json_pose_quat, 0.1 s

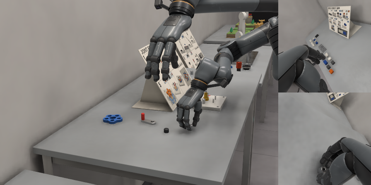R 386 319 844, -1 0 -100, 48 88 -1, 22, tips 17 27 123, 25 65 125, 6 65 125, -13 40 67. L 349 699 1154, 0 0 -100, -15 -99 0, 96, tips 17 13 122, 29 -106 123, 6 -107 125, -18 -107 121. Camera 48 1517 1373, 39 -87 -31, -91 -40 -3
{"right": {"position": [0.386, 0.319, 0.844], "rotation": [0.005, -0.245, -0.969, 0.003], "gripper": 0.022, "thumb": [0.017, 0.027, 0.123], "index": [0.025, 0.065, 0.125], "middle": [0.006, 0.065, 0.125], "ring": [-0.013, 0.040, 0.067]}, "left": {"position": [0.349, 0.699, 1.154], "rotation": [0.001, -0.997, 0.073, -0.001], "gripper": 0.096, "thumb": [0.017, 0.013, 0.122], "index": [0.029, -0.106, 0.123], "middle": [0.006, -0.107, 0.125], "ring": [-0.018, -0.107, 0.121]}}

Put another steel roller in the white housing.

{"right": {"position": [0.386, 0.319, 0.841], "rotation": [0.005, -0.245, -0.970, 0.002], "gripper": 0.014, "thumb": [0.017, 0.030, 0.123], "index": [0.025, 0.060, 0.125], "middle": [0.006, 0.060, 0.125]}}
